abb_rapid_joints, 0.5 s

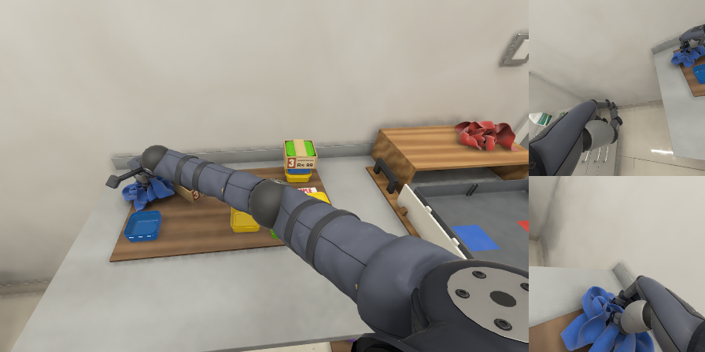R joints 67 7 -59 43 32 -42 28, 801 -62 52, 25 5 -97, 95 19 26, 0, tips 18 38 125, 23 55 127, 1 51 126, -12 47 122, -27 49 109. L joints 74 64 -44 110 70 -95 37, 529 333 276, -3 0 -100, -100 -2 3, 0, tips 33 -78 95, 28 -110 122, 5 -40 64, -10 -37 59, -22 -38 55. Torso joints 661. Base. Head -34 40. Camera 120 -47 562, 63 -43 -64, -56 -83 0
T_ROB_R: MoveAbsJ [67.1,6.5,-59.4,42.5,32.4,-42.1,28.4], vmax, fine, tool0;
T_ROB_R: g_MoveTo 0.0;
T_ROB_R: Set_thumb [17.8,38.2,124.6];
T_ROB_R: Set_index [22.5,54.7,126.9];
T_ROB_R: Set_middle [1.2,50.8,126.5];
T_ROB_R: Set_ring [-12.3,46.9,121.9];
T_ROB_R: Set_little [-27.1,48.9,108.7];
T_ROB_L: MoveAbsJ [73.6,63.7,-44.2,109.6,69.6,-94.5,37.2], vmax, fine, tool0;
T_ROB_L: g_MoveTo 0.0;
T_ROB_L: Set_thumb [33.0,-78.1,94.7];
T_ROB_L: Set_index [28.5,-109.9,121.6];
T_ROB_L: Set_middle [5.3,-40.4,63.8];
T_ROB_L: Set_ring [-10.0,-37.2,59.2];
T_ROB_L: Set_little [-22.0,-37.8,54.6];
Set_torso [661.1];
Set_base [0.0,0.0,0.0];
Set_head [-34.3,40.0];

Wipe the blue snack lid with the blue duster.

T_ROB_R: MoveAbsJ [63.0,14.2,-58.9,56.5,30.3,-46.6,32.2], vmax, fine, tool0;
T_ROB_R: g_MoveTo 0.4;
T_ROB_R: Set_thumb [20.7,78.0,102.0];
T_ROB_R: Set_index [17.5,24.8,112.2];
T_ROB_R: Set_middle [5.4,38.2,119.5];
T_ROB_R: Set_ring [-12.3,46.7,121.9];
T_ROB_R: Set_little [-27.0,48.8,108.8];
T_ROB_L: MoveAbsJ [73.6,63.6,-44.2,109.5,69.5,-94.5,37.1], vmax, fine, tool0;
T_ROB_L: Set_thumb [33.0,-78.0,94.7];
T_ROB_L: Set_index [28.0,-109.5,121.9];
T_ROB_L: Set_middle [5.3,-40.4,64.6];
T_ROB_L: Set_ring [-10.0,-37.3,59.4];
T_ROB_L: Set_little [-21.8,-37.8,54.7];
